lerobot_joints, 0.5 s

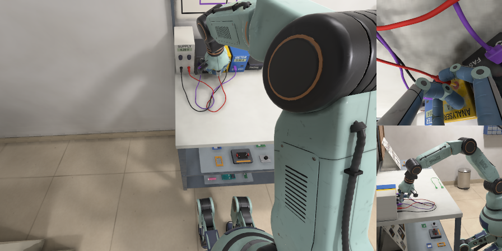R joints -11 23 76 -25 57 21, 620 35 21, 29 -27 -92, 96 7 28, 16, tips 0 28 100, 10 2 129, -10 2 129. Torso joints 79. Base. Camera 74 205 451, 55 -4 -84, -7 -100 0
{"j1.pos": -11.3, "j2.pos": 22.5, "j3.pos": 76.2, "j4.pos": -25.4, "j5.pos": 56.7, "j6.pos": 21.1, "grip.pos": 11, "thumb_x.pos": 0.0, "thumb_y.pos": 28.1, "thumb_z.pos": 100.2, "index_x.pos": 10.0, "index_y.pos": 2.3, "index_z.pos": 128.7, "middle_x.pos": -9.6, "middle_y.pos": 1.9, "middle_z.pos": 128.7, "t1.pos": 79.2, "forward.pos": 0.0, "left.pos": 0.0, "turn_left.pos": 0.0}

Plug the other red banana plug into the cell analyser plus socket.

{"j1.pos": -11.1, "j2.pos": 23.2, "j3.pos": 75.1, "j4.pos": -25.3, "j5.pos": 57.0, "j6.pos": 20.8, "grip.pos": 1, "thumb_x.pos": 0.0, "thumb_y.pos": 28.0, "thumb_z.pos": 100.2, "index_x.pos": -3.8, "index_y.pos": 2.3, "index_z.pos": 119.3, "middle_x.pos": 3.8, "middle_y.pos": 1.4, "middle_z.pos": 119.6, "t1.pos": 79.2, "forward.pos": 0.0, "left.pos": 0.0, "turn_left.pos": 0.0}
